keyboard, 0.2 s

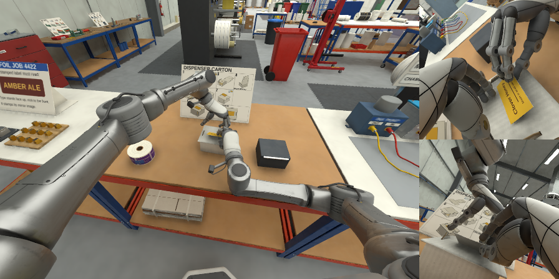R 49 473 513, -21 57 79, 11 -79 60, 4, tips 17 41 134, 27 62 136, 8 61 138, -11 47 61. L 40 485 581, 0 100 0, -97 0 24, 88, tips 6 31 123, 25 -74 136, 6 -72 135, -10 -56 129. Base. Camera 1426, 0 69 72, 100 0 0

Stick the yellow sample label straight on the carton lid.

R> a1 s3 x1 L> x3 index 1 3 0
